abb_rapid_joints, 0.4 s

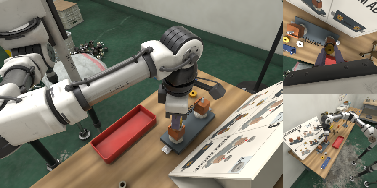R joints 42 100 -81 103 102 -97 36, 717 89 105, -1 -1 -100, 45 -89 0, 27. Torso joints 531. Camera 870 -199 527, -48 53 -70, 80 60 -10
MoveAbsJ [41.9,99.8,-80.6,103.1,102.3,-97.5,36.1], vmax, fine, tool0;
g_MoveTo 26.9;
Set_torso [530.8];

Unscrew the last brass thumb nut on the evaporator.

MoveAbsJ [41.3,96.7,-78.1,102.8,99.5,-99.6,-14.9], vmax, fine, tool0;
g_MoveTo 17.9;
